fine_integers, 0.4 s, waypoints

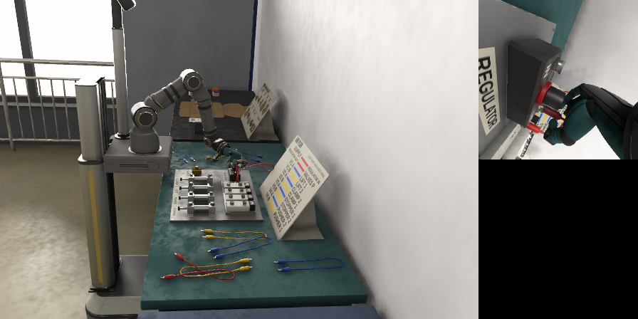R 485 -70 78, 5 -92 -39, 100 3 8, 13, tips 14 21 91, 14 58 91, 6 37 62. Base. Camera 285 -1752 832, 11 92 -39, 99 -10 6
48518,-7027,7811,14948,14570,-9115,1312,1445,2145,9078,1420,5762,9121,558,3674,6179,0,0,0

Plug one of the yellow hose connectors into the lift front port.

48269,-3641,12970,14563,15743,-8132,1317,1434,2121,9041,1383,5837,9098,559,3678,6178,6,5,1
